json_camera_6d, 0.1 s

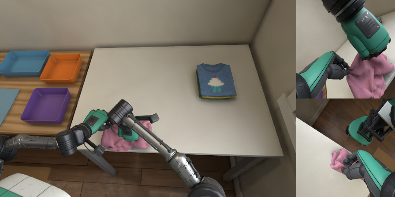R -42 107 775, 16 -19 97, -4 98 20, 1, tips 19 42 123, 23 59 126, 4 57 126, -13 51 121, -28 53 109. L -159 106 785, 20 29 94, -39 90 -19, 0, tips 16 -41 125, 21 -54 127, 2 -46 125, -12 -47 122, -28 -49 109. Base. Camera 1642, -9 -54 -84
{"right": {"position": [-0.042, 0.107, 0.775], "rotation": [0.987, 0.066, -0.148, -0.036, 0.979, 0.202], "gripper": 0.001, "thumb": [0.019, 0.042, 0.123], "index": [0.023, 0.059, 0.126], "middle": [0.004, 0.057, 0.126], "ring": [-0.013, 0.051, 0.121], "little": [-0.028, 0.053, 0.109]}, "left": {"position": [-0.159, 0.106, 0.785], "rotation": [0.897, 0.328, -0.297, -0.393, 0.899, -0.193], "gripper": 0.000, "thumb": [0.016, -0.041, 0.125], "index": [0.021, -0.054, 0.127], "middle": [0.002, -0.046, 0.125], "ring": [-0.012, -0.047, 0.122], "little": [-0.028, -0.049, 0.109]}, "base": [0.000, 0.000, 0.000]}

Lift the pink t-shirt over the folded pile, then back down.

{"right": {"position": [-0.039, 0.100, 0.800], "rotation": [0.987, 0.067, -0.148, -0.038, 0.981, 0.190], "gripper": 0.000, "thumb": [0.019, 0.066, 0.111], "index": [0.020, 0.040, 0.119], "middle": [0.005, 0.049, 0.121], "ring": [-0.013, 0.051, 0.121], "little": [-0.028, 0.053, 0.109]}, "left": {"position": [-0.156, 0.099, 0.810], "rotation": [0.897, 0.329, -0.296, -0.397, 0.893, -0.211], "gripper": 0.000, "thumb": [0.019, -0.073, 0.109], "index": [0.019, -0.034, 0.118], "middle": [0.004, -0.038, 0.121], "ring": [-0.012, -0.047, 0.122], "little": [-0.028, -0.049, 0.109]}, "base": [0.000, 0.000, 0.000]}
